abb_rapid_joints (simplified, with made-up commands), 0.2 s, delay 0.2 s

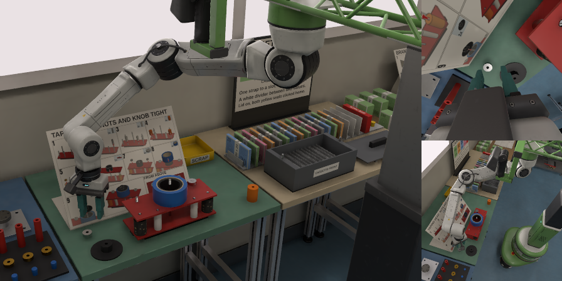R joints -26 84 -124 69 -83 56 -44, 598 459 79, 0 0 -100, -66 -75 0, 40. Torso joints 562. Base. Camera -572 830 931, 74 -49 -46, -54 -84 4
MoveAbsJ [-25.6,84.2,-124.3,69.5,-83.0,55.8,-43.6], v10, fine, tool0;
g_MoveTo 40.1;
Set_torso [562.0];
Set_base [0.0,0.0,0.0];

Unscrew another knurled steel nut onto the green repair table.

MoveAbsJ [-14.5,94.8,-128.3,92.8,-86.3,51.6,10.4], v500, fine, tool0;
Set_torso [565.0];
Set_base [-0.1,0.0,0.0];
